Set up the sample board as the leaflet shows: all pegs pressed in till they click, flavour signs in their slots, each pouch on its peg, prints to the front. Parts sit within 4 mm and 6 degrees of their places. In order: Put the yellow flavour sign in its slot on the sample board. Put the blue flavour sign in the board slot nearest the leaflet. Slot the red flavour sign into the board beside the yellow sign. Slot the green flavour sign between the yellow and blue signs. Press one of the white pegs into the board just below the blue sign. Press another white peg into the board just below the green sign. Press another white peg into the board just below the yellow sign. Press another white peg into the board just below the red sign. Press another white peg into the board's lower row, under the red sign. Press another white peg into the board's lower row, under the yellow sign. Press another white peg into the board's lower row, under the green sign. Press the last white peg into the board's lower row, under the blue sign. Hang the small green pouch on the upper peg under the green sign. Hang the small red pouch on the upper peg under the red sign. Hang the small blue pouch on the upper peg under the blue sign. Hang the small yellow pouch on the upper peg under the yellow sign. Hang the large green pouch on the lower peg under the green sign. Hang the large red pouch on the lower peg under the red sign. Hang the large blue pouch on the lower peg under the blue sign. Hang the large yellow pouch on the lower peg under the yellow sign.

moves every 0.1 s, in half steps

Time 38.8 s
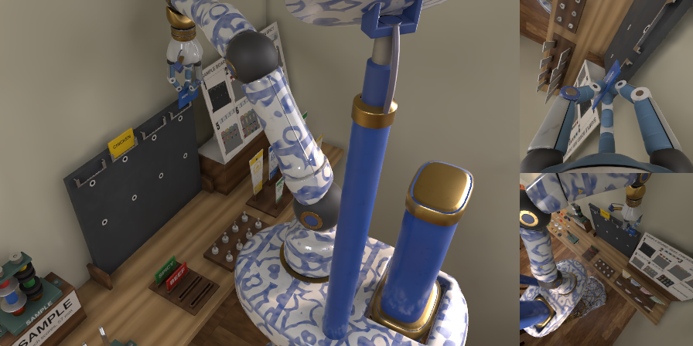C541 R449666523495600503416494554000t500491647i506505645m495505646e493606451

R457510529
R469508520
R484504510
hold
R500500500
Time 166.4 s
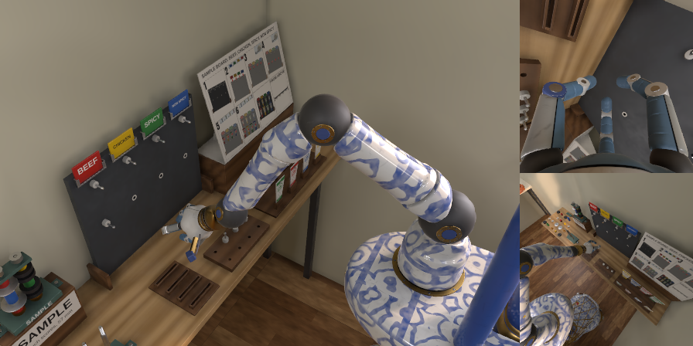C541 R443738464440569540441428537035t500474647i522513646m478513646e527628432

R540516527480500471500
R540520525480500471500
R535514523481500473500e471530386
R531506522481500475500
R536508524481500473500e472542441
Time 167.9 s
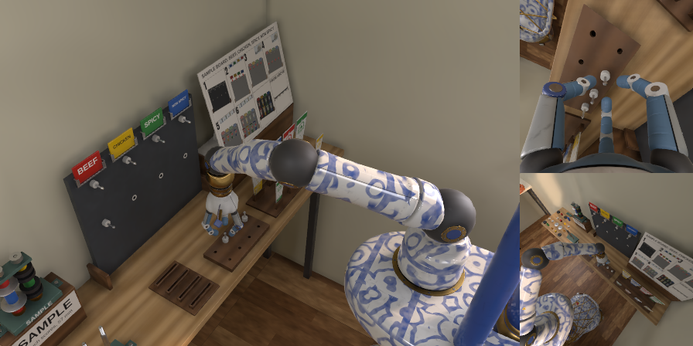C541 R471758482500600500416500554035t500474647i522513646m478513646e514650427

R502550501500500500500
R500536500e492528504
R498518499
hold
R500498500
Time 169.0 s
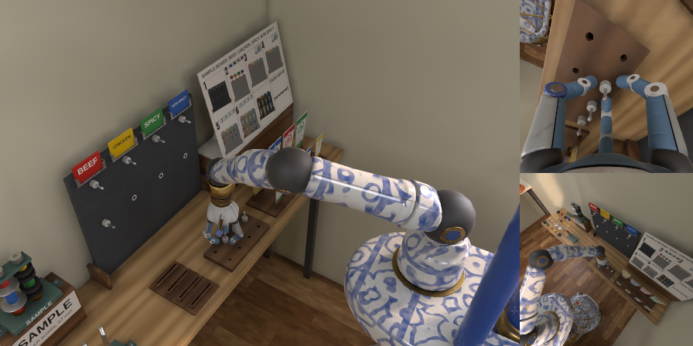C541 R471765481500600500416500554032t500476646i521513646m479512646e512656428

Rt500501500i500499500m501500500
Rt500503499i496498499m504498499
Rt500498501i502501502m498501502
Rt500501500i499500500m501499500
Rt500504499i495497498m505497498
Rt500503501i498499501m502498501
Rt500503501m502499501
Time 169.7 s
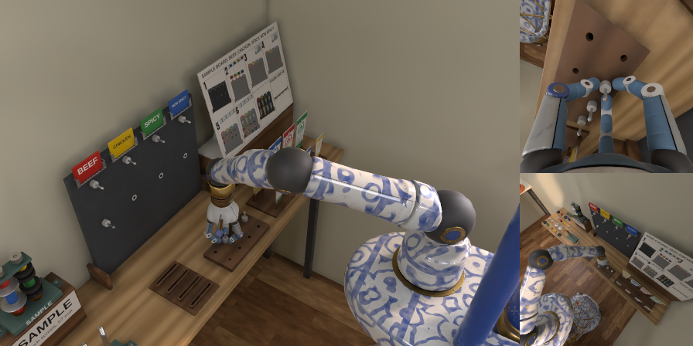C541 R471765481500600500416500554020t500481645i516509645m485509645e512656428

Rt500502501i499500502m501499502
Rt500504501i497498501m503498501
Rt500505500i496498500m504498500
Rt500505500i495497500m505497500
Rt500500499i495497500m505497500
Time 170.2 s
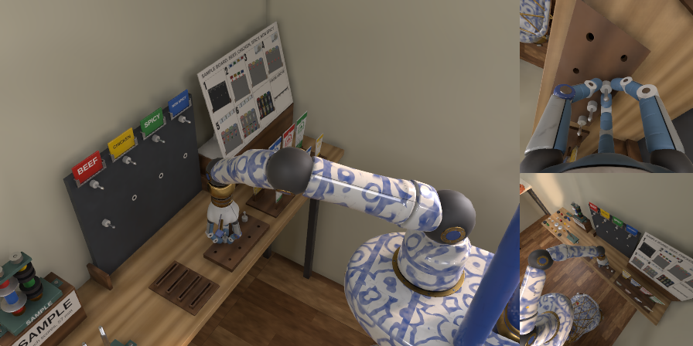C541 R471765481500600500416500554015t500485647i514508647m487508647e512656428

Rt500503499i498499499m502499499
Rt500507497i493496496m507496496
Rt500512495i489494493m512494492
Rt500513494i486492492m515492491
Ri487492492
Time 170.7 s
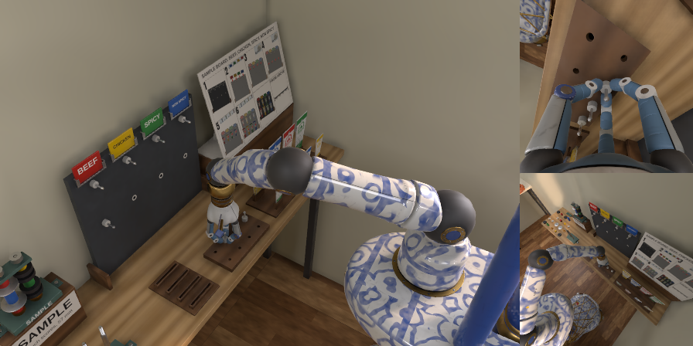C541 R471765481500600500416500554012t500485647i512507647m488507647e512656428

Rm513492492
hold
hold
Re501494509
R500500500e505484523
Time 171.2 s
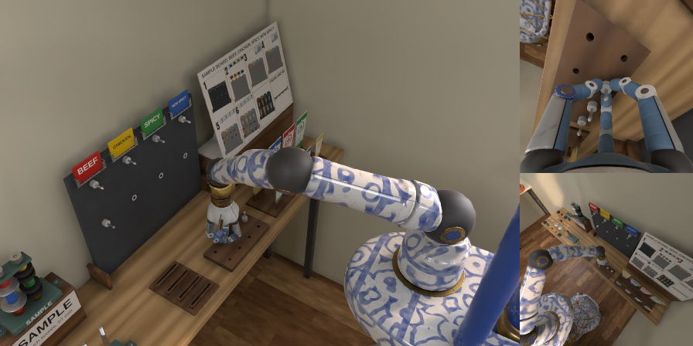C541 R471765481500600500416500554012t500485647i512507646m488507647e512656429

Re511476533
Re514478536
R500498500
R500496500e507488517
R498492499
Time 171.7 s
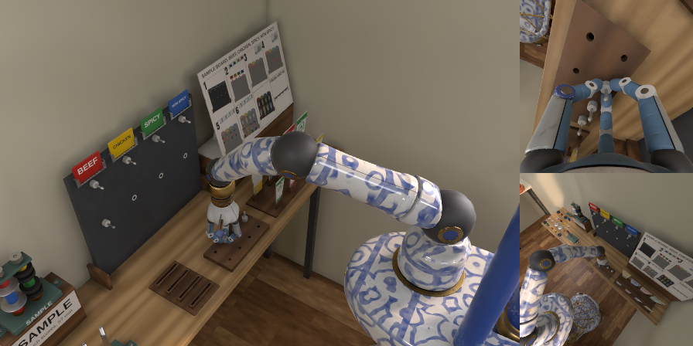C541 R471765481500600500416500554012t500486647i512507646m488507646e515651435

R497486501
R500482500
R500478500
R500474500
R500470500
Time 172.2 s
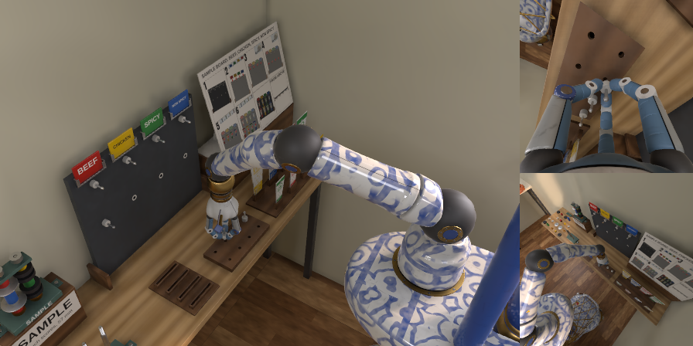C541 R471761481500600500416499554012t500486647i512507646m488507646e516647435

R501468498
R500466500
R496462499501500503500
R492458498503500505500
R485462495508500513500
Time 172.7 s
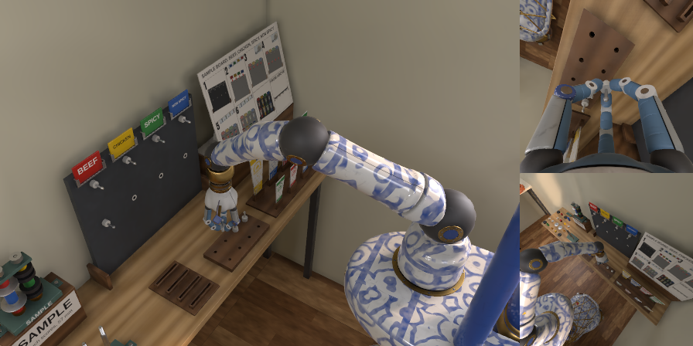C541 R470750481498600501416497554012t500486647i512507646m488507646e519641433

R478472495514500521500
R473480492519500527500
R473484492518500529500
R471484493518500529500
R471484493518500529500
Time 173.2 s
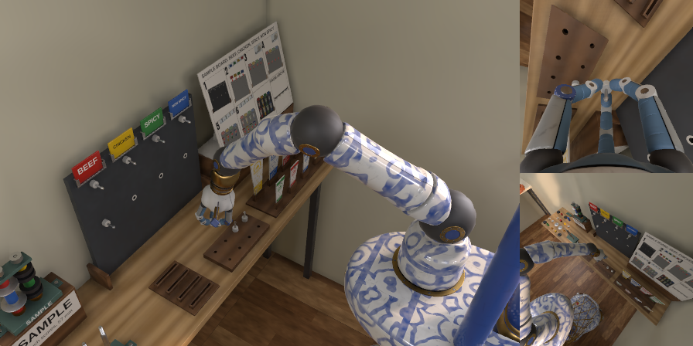C541 R462745480475595516420470552012t500486647i512507646m488507646e524632429

R469484490520500529500
R471484491520500529500
R471486491518500529500
R473486494519500527500
R471484493518500529500
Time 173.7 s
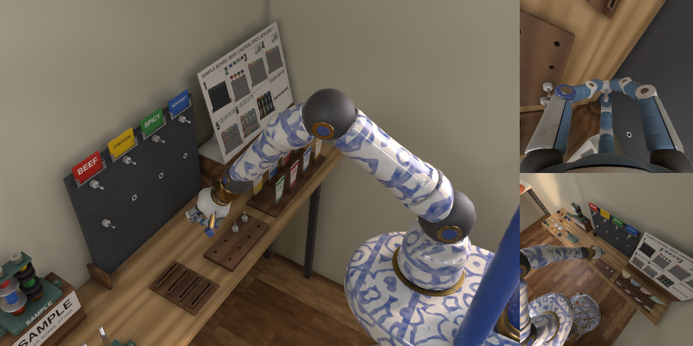C541 R454741478452582531431442544012t500486647i512507646m488507646e529626434

R469484492518500529500e518504569
R468482494518500529500
R469484492518500529500
R468484490520498531500
R469486490520498531500
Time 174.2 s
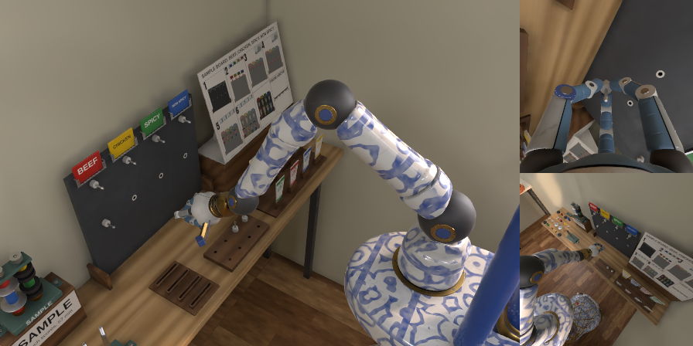C541 R445736476433560543449420532012t500486647i512507646m488507646e530629445

R469486492518500531500
R469486492518500529500
R469486492520500529500
R469488492520500529500
R469488492520500529500
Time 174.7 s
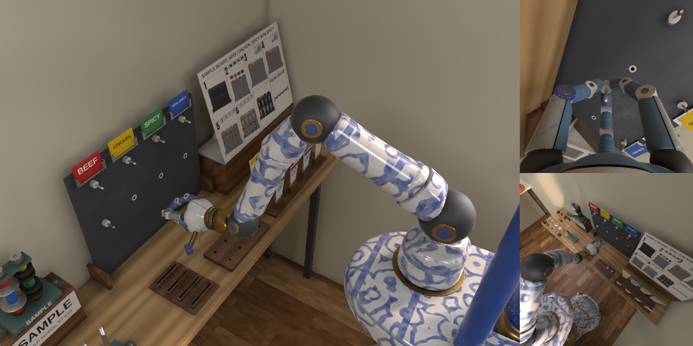C541 R436731474421533551472406518012t500486647i512507646m488506646e524638445

R468488494520498529500
R470488495518498529500
R470490497518500529500
R466490502516500524500
R462492509510500516500
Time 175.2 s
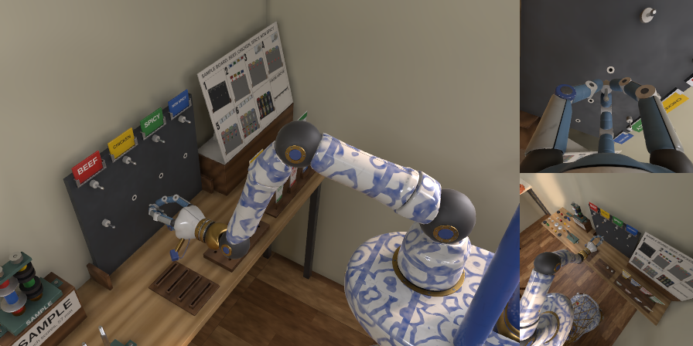C541 R428727473416504554496400503012t500486647i512507646m488506646e516651442

R465496516506500508500
R471498518
R481500513
hold
hold
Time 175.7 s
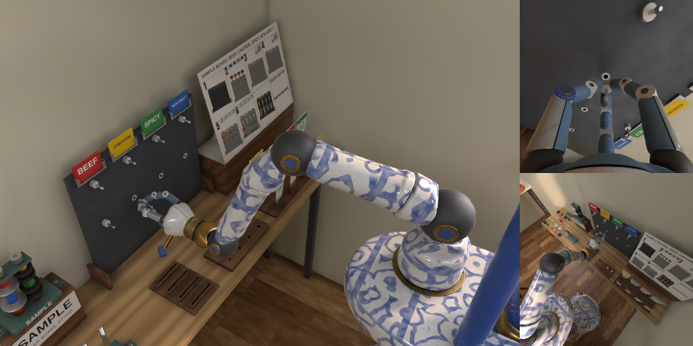C541 R421726476416500554500400500012t500486647i512507646m488506646e515656443

hold
R497500501
R494500505
R494500506
R492500506498498499500
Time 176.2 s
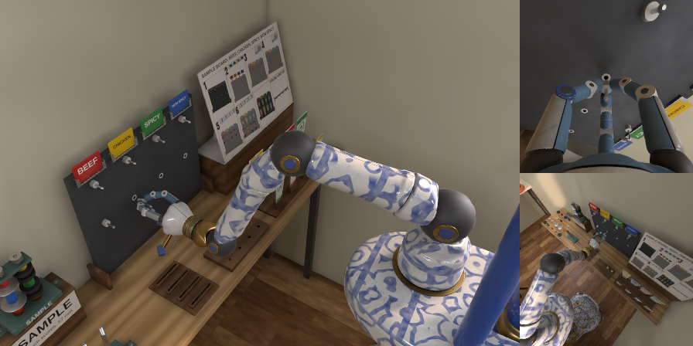C541 R420726477416500554500400500012t500486647i512507646m488506646e515657443

R492500506499498497500
R494498506
R494498506
R492500504i488491492m512492493
R492500504
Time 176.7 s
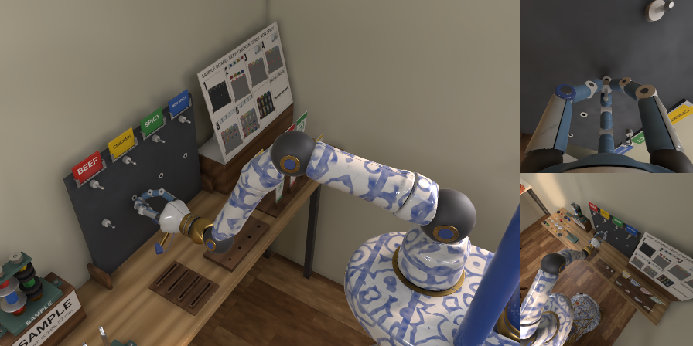C541 R418727478415501553499400501012t500486647i512507646m488506646e515657443

R492498504
R492498506
R492500506
R492500506
R492500506
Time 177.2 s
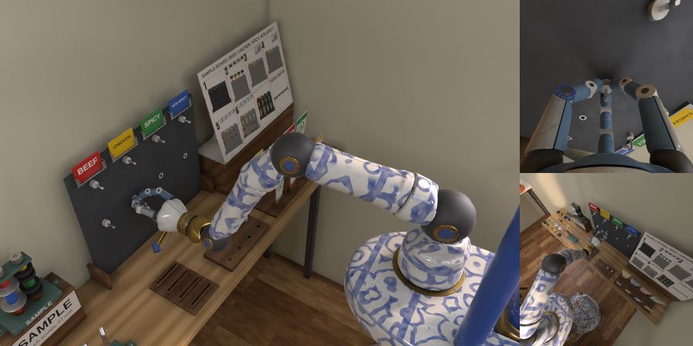C541 R416726480415501553499400501012t500486647i512507646m488506646e515658444

hold
hold
R500500500
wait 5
R497498501t500515492i485489490m515492491
Ri484489490m516491491
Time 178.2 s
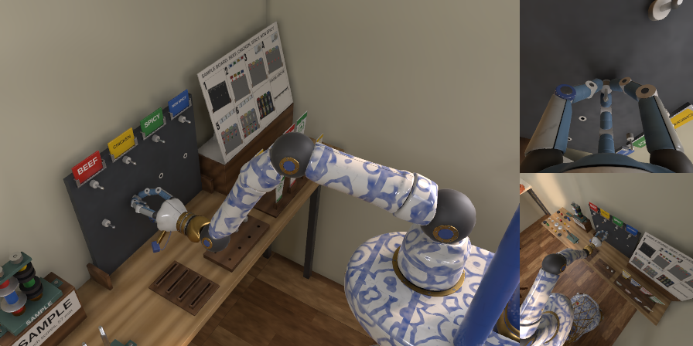C541 R416726480415501553499400501011t500486647i512507646m488506646e514659444

R495500503m516491490
R492500504
R492500506
R492500506
R491500508
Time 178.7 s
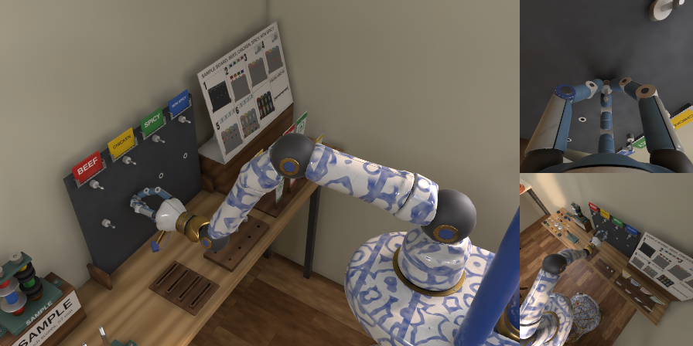C541 R415727480415501553499400501011t500486646i512507646m488506646e514659444

R489500507
R489500509
R487500508
R489500509
R489498507
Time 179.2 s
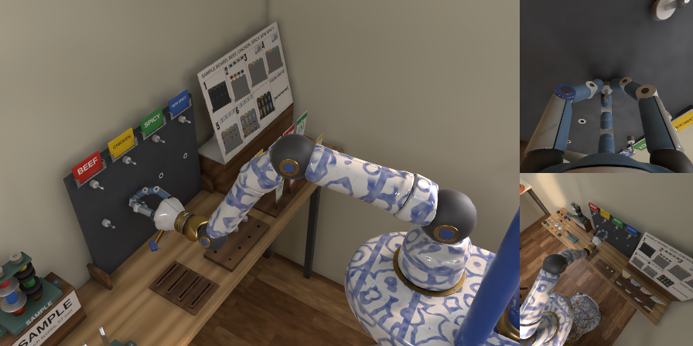C541 R414727481415501553499400501011t500486646i512507646m488507646e514660444

R487498508
hold
Ri483490490m517490490
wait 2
R492500506
R497500503
R500498500
R503500499
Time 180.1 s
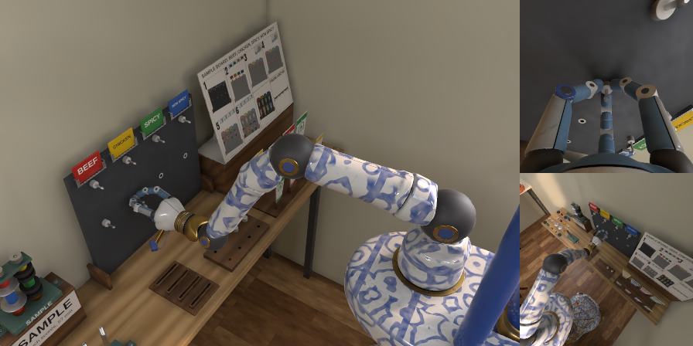C541 R414727481415501553499400500011t500486646i512507646m488507646e514659444

R503500499
R505500497
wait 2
R503498499t500511495i487492493m513492493
Rt500504499i495497498m505497498
Rt500499500i501500500m499500500
Ri501501500m499501500
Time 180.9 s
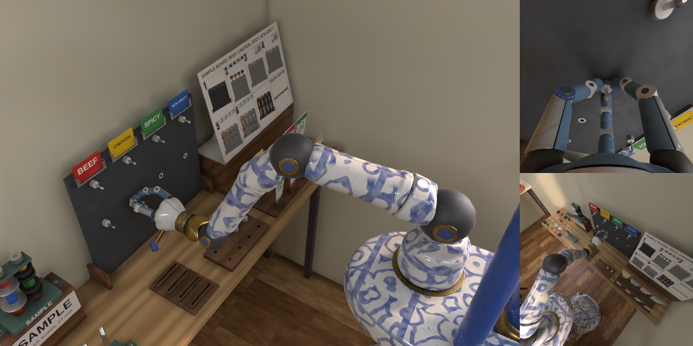C541 R415726481415501553499400501014t500485647i513508647m487507647e514659444

R506498495t500499499i501501499m499501499
R511498493t500498499i502501499m498501499
R516498488t500495499i504503499m495503499
R521500486t500495500i504502500m495503500
R526500483i503502501
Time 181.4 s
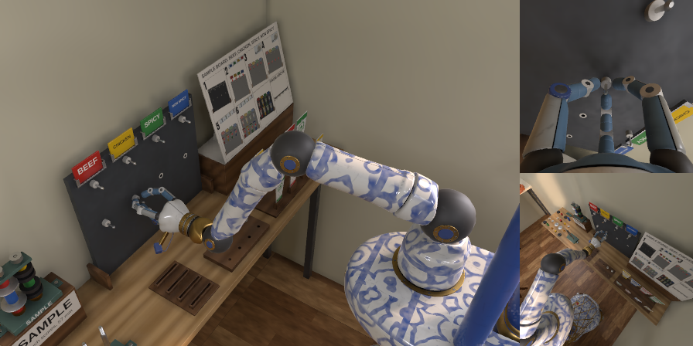C541 R418726478415501553499400501023t500480646i517510646m483509646e515657443

R529498482m498501501
R526500483
R523500486
R513500492
hold
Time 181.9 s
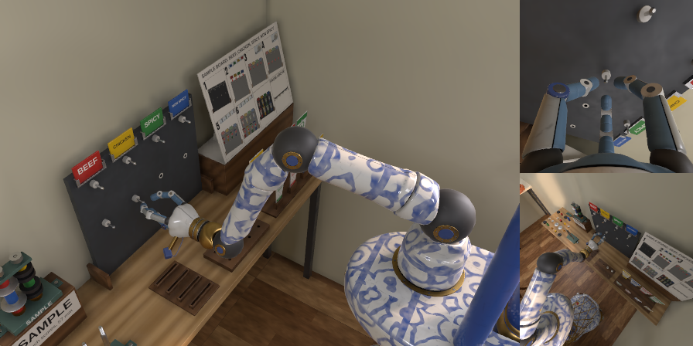C541 R424726474415501553499400501027t500479646i518511647m481511647e516654442

R500500500
hold
R503500499t500499500i501500500m500501500
R511500493
R521498488t500499500m499501500
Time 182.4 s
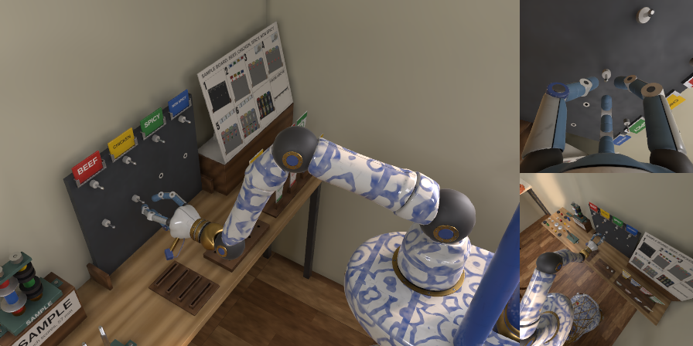C541 R426726473415501553499400501028t500478646i519511647m481511647e516653442

R534500486497500497500t500499500
R540504487494500492500t500499500i501501500
R539506497488500484500m499500500
R535508509484500476500t500499500i501501500
R535512515483500474500t500499500
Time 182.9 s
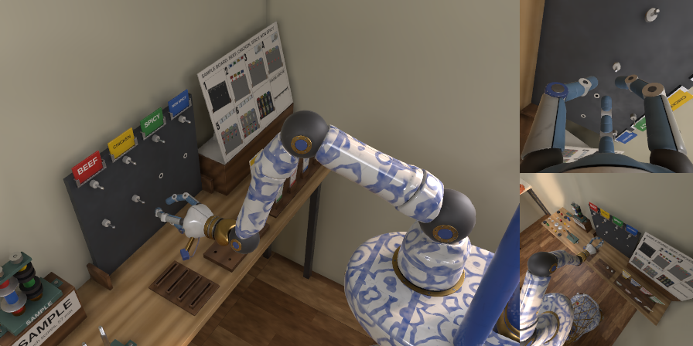C541 R435728473416517552485402509030t500477646i520512647m480511647e520644443

R534514517482500471500t500498500i501501500m499501500
R533512517482500471500
R533510515482500471500i502501500m498501500
R534512517482502471500
R533512517482502471500t500499500
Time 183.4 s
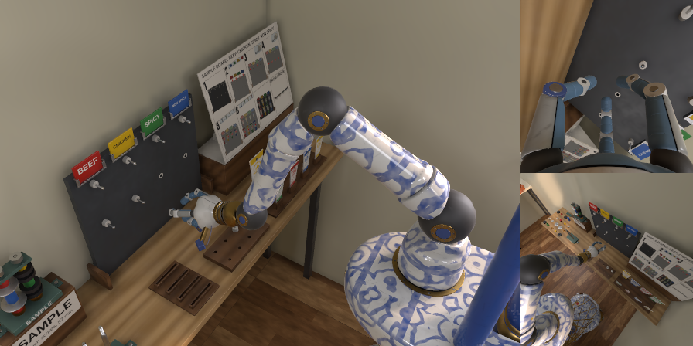C541 R445733477425546547461411524034t500475646i522513647m478512647e528633446

R533512517482500471500
R533512517482500471500
R534514519482500471500
R532514518480500471500
R533514517480500471500
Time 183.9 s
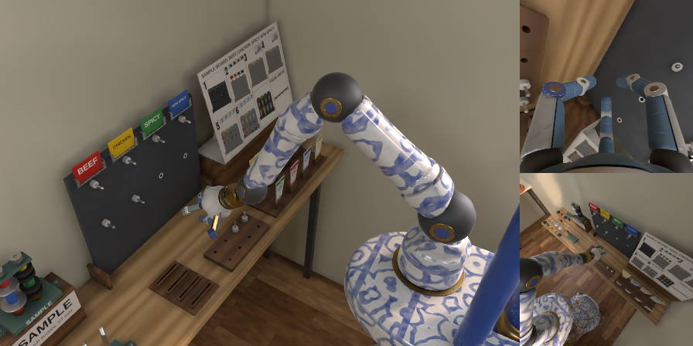C541 R454738481440571538440429538035t500474646i522513647m478513647e534625447

R533514517482500471500
R533514517482502471500
R531514516481502473500
R531514516481500473500
R532514518482500471500
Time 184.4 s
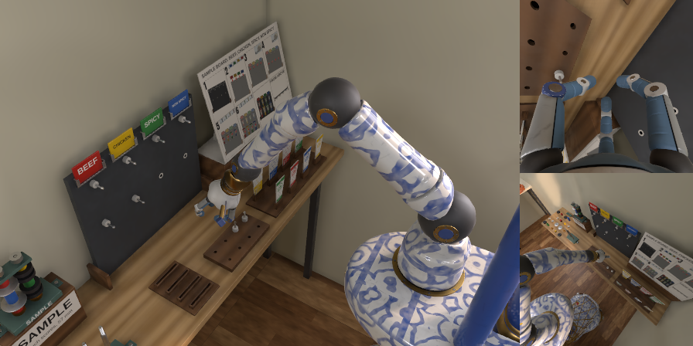C541 R463742485460588524426453548035t500474646i522513647m478513647e532625440

R532514518482500471500
R532514518482500471500
R534516519484500472500e473532494
R533516517484500472500
R529518515482500471500
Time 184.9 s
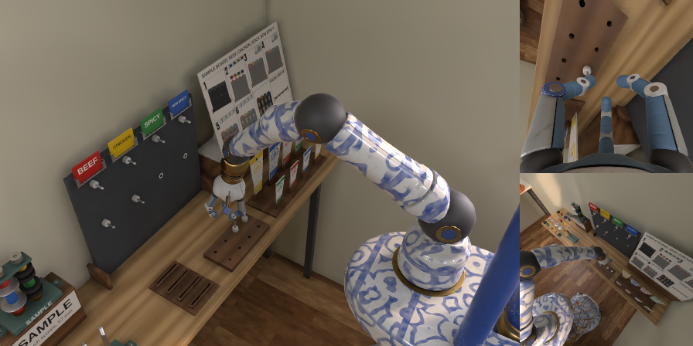C541 R471746489481598511418478552035t500474646i522513647m478513647e526631438

R528522517482502471500
R524534516486502477500
R522546511491500482500
R513556506494500492500
R505560504497500497500
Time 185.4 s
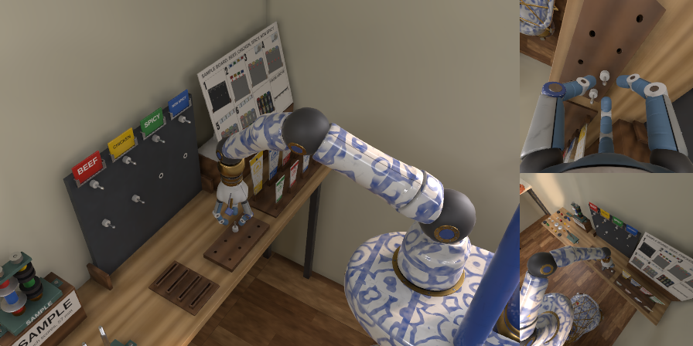C541 R477758492500600500416500554035t500474646i522513647m478513647e520643444

R502550501
R500536500
R500518500
hold
hold
hold
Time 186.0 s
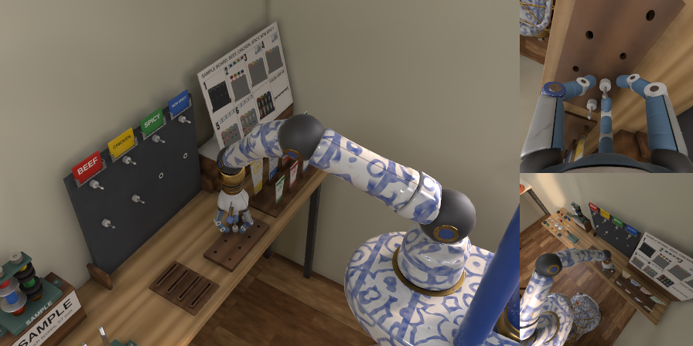C541 R477764492500600500416500554035t500474646i522513647m478513647e519649446

hold
R501504498
R501506498t500503500i498499500m502499500
R501506498t500503499i496498498m504498498
Rt500506498i491495497m508495497
Rt500501500i498499500m501499500
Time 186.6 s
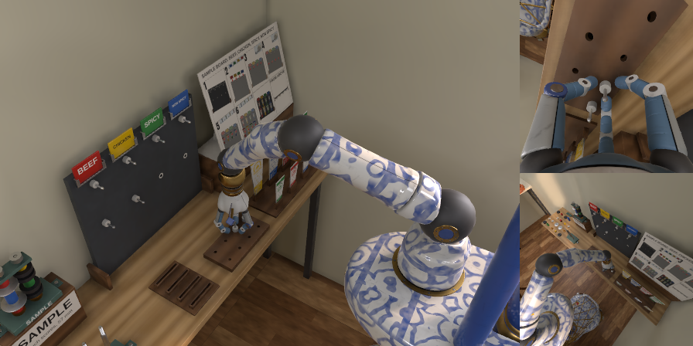C541 R477765492500600500416500554028t500477646i519511645m481511645e518649446

Rt500503499i496497499m504498499
Rt500506498i493496497m507496497
Rt500502501i498499501m502499501
Rt500501502i499500502m501500502
Rt500496502i504502502m496503502
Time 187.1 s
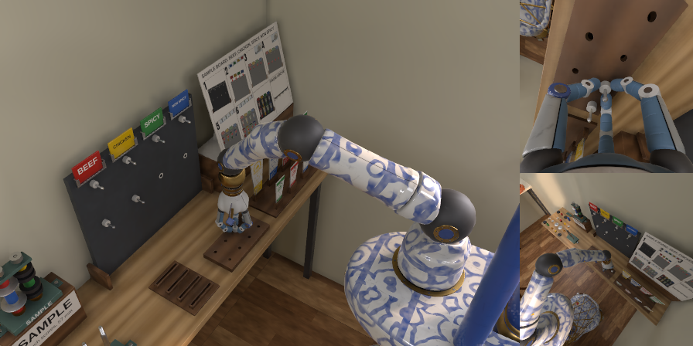C541 R477765492500600500416500554017t500482645i514508645m486508645e518649446

Rt500503499i496497498m504498498
Rt500509497i489494495m511494495
Rt500512495i486492493m514492493
Rt500509496m511494495
Rm510494495
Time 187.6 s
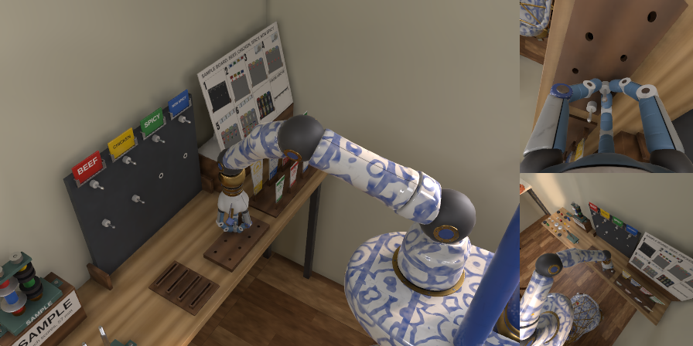C541 R477765492500600500416500554012t500484645i511507645m488507645e518649446

Ri490494495
hold
hold
hold
R500496500
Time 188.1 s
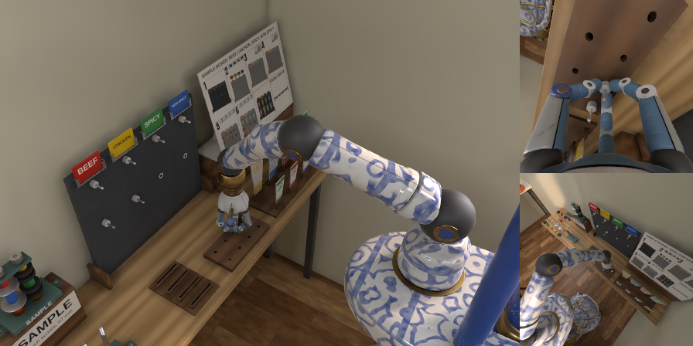C541 R477765492500600500416500554012t500484645i511507645m488507645e518649446

R500494500
R501490498
R501486498
R500482500
R500478500
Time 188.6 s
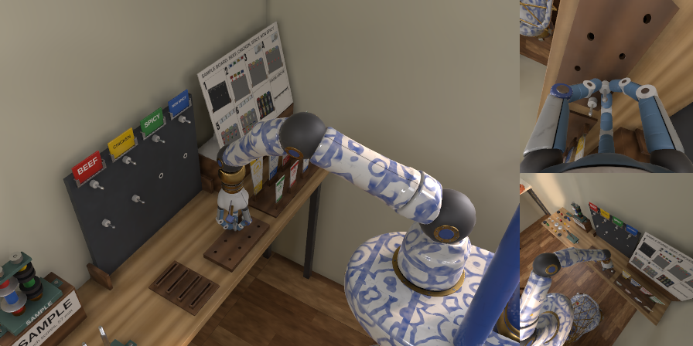C541 R477762492500600500416500554012t500484645i511507645m488507645e519647445

R500472500
R500468500
R499468502
R499468502
R496462501501500503500
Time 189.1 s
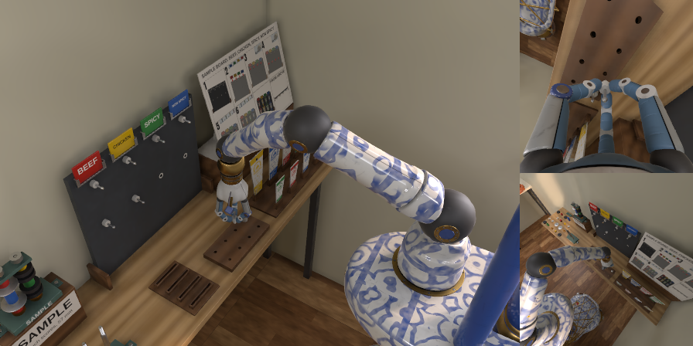C541 R477754492500600500416500554012t500484645i511507645m488507645e521642444

R492458500506500508500
R487464500512500516500
R483474501516500524500
R479480502517500526500
R477482501518500529500
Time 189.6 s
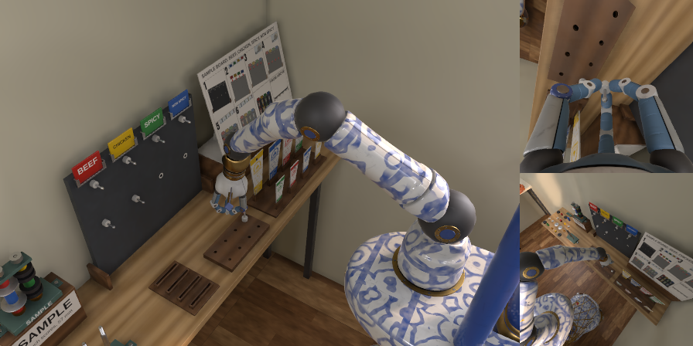C541 R472746492481598512418478553012t500484645i511507645m488507645e526632441

R477482501518500529500
R479482502518500529500
R477484499518500529500
R477486499520500529500
R477486501521500527500
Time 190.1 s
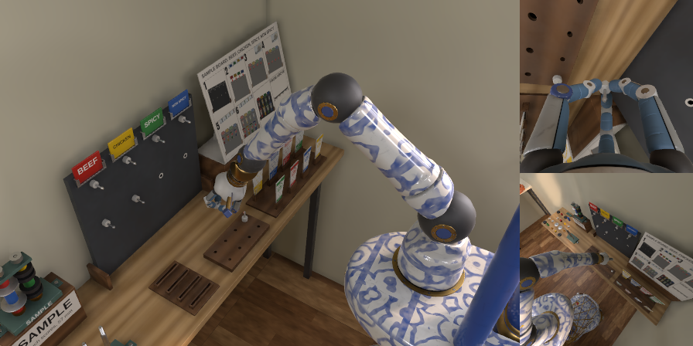C541 R465742493457586528428449546012t500484645i511507645m488507645e534625445

R477484501519500527500i491493494m510493494
R477484501518500529500e548508588
R476484503518498531500
R474482502518498531500
R473484500518498531500
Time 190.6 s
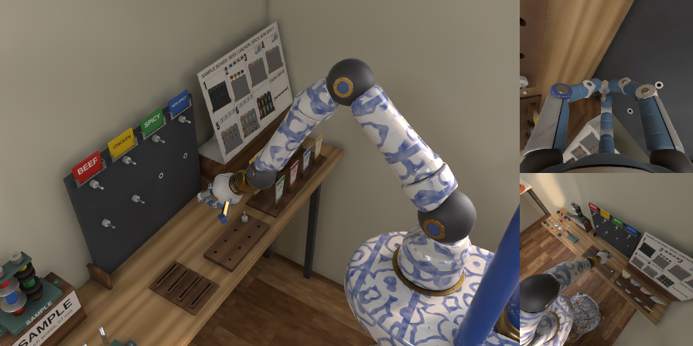C541 R458737494437567540444426536012t500483645i511506645m489507645e543627463

R473486500518500531500
R475488500518500531500
R474488502520500529500
R475488500520498529500
R475488500520498531500
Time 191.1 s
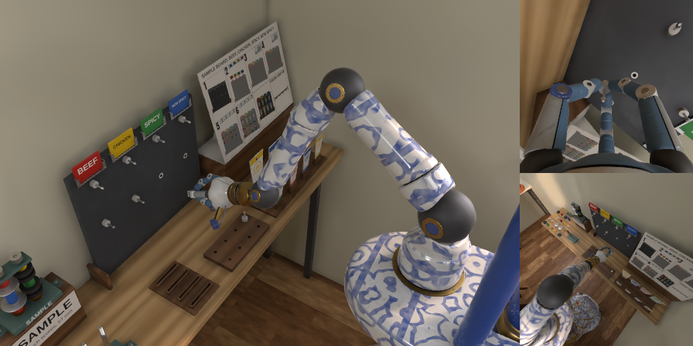C541 R452732494424544549463410523012t500483645i511506644m489507645e541635470

R475488500518500531500i491495495m509492494
R474488502518500529500
R474488502520500529500
R476490503520500529500
R474492504519498527500
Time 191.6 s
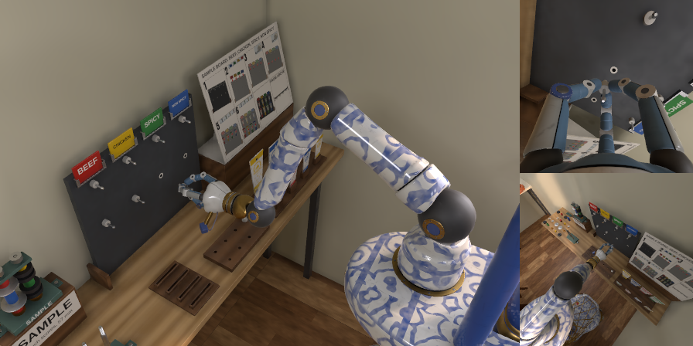C541 R444727495416511554491401506012t500483646i511506644m488506645e534648472

R467492511514498521500
R464494516510500514500
R467498517504500508500e491528503
R474500517501500503500
R486500512
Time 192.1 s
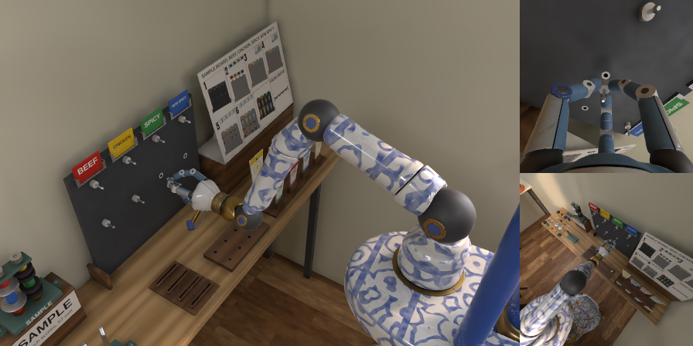C541 R436726499416500554500400500012t500483646i511506644m488506645e531657473

hold
hold
hold
R500500500
R496500501
R492498504499500497500
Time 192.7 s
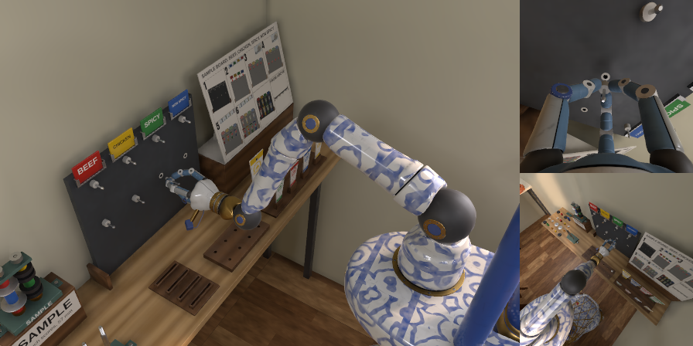C541 R435726499416500554500400500012t500483646i511506644m488506645e530657472

R492498504
R492498504499502497500
R491500503497502497500
R490498505
R492498506499502497500
